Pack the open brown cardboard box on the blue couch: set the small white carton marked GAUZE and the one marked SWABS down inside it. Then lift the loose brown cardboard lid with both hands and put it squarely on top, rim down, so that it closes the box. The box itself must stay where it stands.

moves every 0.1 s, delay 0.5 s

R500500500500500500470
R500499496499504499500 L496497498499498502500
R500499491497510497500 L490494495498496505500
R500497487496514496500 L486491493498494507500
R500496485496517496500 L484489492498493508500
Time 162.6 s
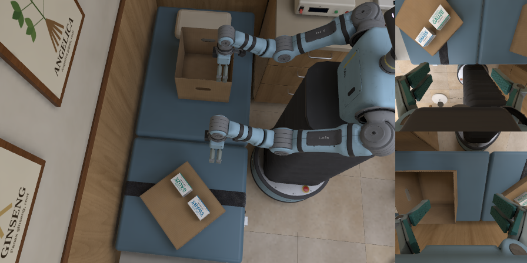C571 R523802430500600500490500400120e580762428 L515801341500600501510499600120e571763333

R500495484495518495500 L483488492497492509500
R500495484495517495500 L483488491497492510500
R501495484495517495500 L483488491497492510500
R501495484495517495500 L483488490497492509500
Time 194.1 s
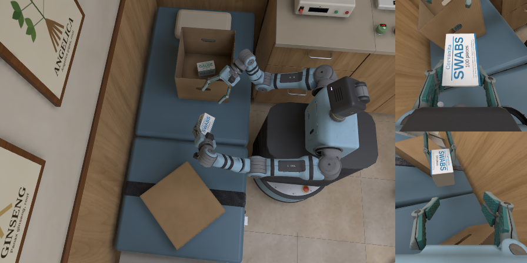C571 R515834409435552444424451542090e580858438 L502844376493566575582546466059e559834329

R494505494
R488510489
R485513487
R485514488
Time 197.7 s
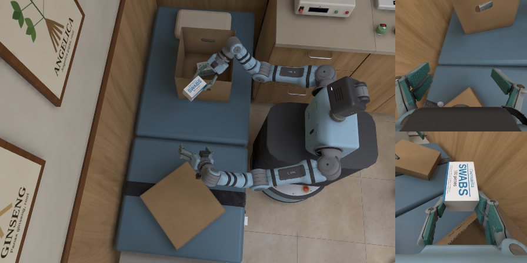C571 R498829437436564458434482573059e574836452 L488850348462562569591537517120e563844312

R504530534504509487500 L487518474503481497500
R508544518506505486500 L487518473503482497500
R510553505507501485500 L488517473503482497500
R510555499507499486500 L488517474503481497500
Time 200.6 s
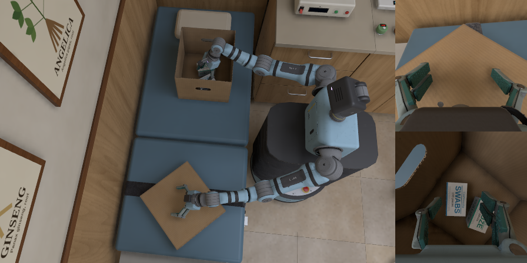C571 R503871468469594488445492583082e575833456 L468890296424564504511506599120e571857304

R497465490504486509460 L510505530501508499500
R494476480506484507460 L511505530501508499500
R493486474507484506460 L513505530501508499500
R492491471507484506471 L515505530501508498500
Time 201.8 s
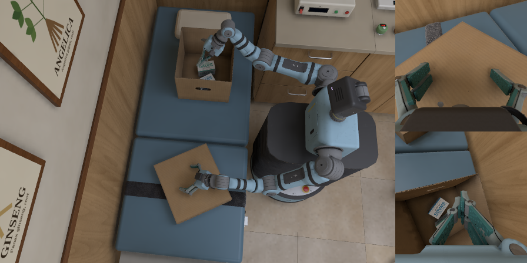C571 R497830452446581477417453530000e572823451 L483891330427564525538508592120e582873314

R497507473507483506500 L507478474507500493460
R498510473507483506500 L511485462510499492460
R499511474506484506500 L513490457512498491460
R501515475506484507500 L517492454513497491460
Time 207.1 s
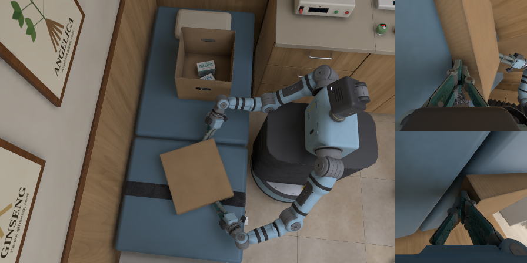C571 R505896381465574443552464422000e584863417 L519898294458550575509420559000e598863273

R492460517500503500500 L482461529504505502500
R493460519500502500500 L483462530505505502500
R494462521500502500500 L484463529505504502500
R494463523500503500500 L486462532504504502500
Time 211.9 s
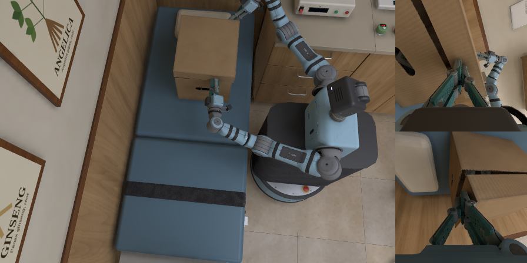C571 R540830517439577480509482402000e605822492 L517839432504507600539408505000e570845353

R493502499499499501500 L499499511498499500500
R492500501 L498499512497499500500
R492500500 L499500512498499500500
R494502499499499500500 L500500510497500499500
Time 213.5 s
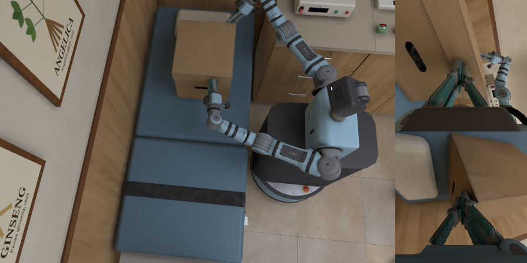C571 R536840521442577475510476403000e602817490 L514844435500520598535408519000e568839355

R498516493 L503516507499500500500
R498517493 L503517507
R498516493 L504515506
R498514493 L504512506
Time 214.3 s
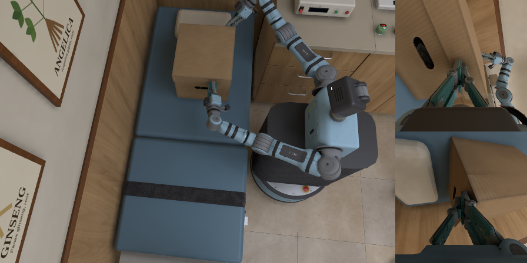C571 R536848520442578475509475404000e604824491 L514852435500522598535408521000e569841355

hold
hold
R497501499499499500500 L503501503
R497501503 L503501499
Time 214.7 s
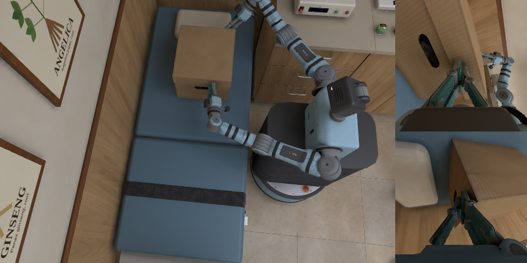C571 R537850520442577475509475404000e605827491 L514854435499523597535409522000e570843355

R499501505 L503501496
R502497506 L501501491500500500540
R507486505 L496496481499498500540
R510474502501500500540 L492492470498495500540
R511468500502500500540 L490488462497493501540
R507467497502500501540 L490487459496493501540
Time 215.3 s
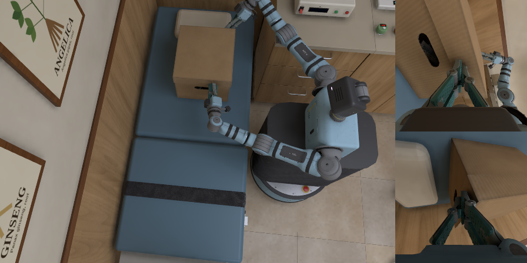C571 R536851521442577473510475404000e603823490 L515854435500523597535409521000e570845355

R495466489503499504540 L491487460496493501540
R482464480505499506540 L490487460496493500540
R472465474507498508540 L489487460496493500537
R467468471507498510540 L488487460497493501500
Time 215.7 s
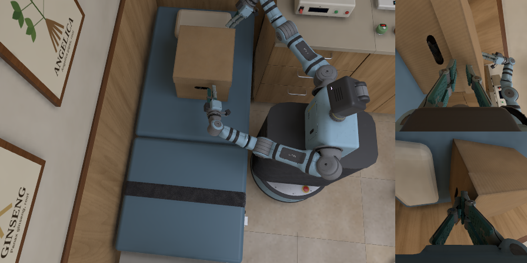C571 R539843523442577474510475404002e604818491 L513852425494525597534409526041e572852350

R467470470507498510539 L490489464497494501500
R470472469507498510500 L493490471497495500500
R475474471506499510500 L497494483498497500500
R481479475505499509500 L499497493
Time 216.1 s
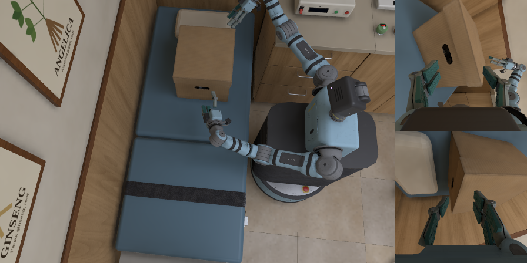C571 R534827516437575479513484402081e600817489 L508846406482532593531412536116e570855343

R489488485
hold
hold
hold
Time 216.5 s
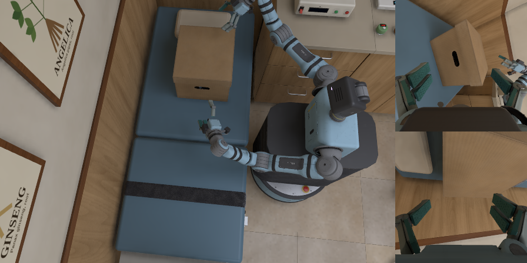C571 R522817506429569485516495401120e593819483 L505842395474535590528414542120e569855336

R500499500500500501500
hold
hold
hold
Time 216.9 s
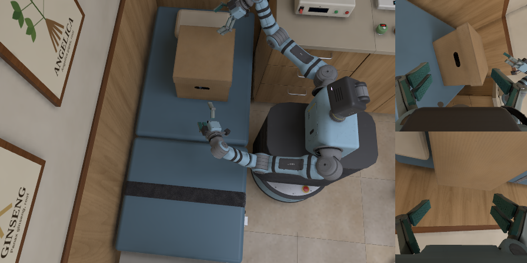C571 R518813500425565487516500401120e592820482 L504842394474535590528414542120e568855336

hold
hold
hold
hold
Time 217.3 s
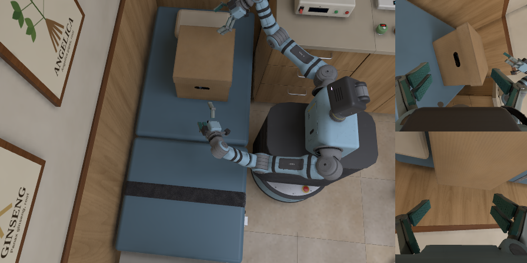C571 R518812500424564487516500401120e592820482 L504842394474535590528414542120e568855336

hold
hold
hold
hold
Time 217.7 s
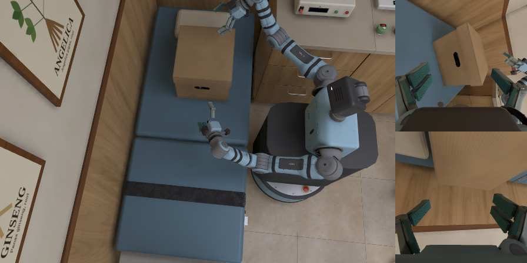C571 R518812500424564487517500401120e592820482 L504842394474535590528414542120e568855336

hold
hold
hold
hold
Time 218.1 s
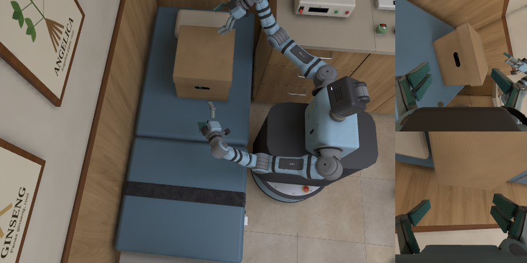C571 R518812500424564487517500401120e592820482 L504842394474535590528414542120e568855336

done
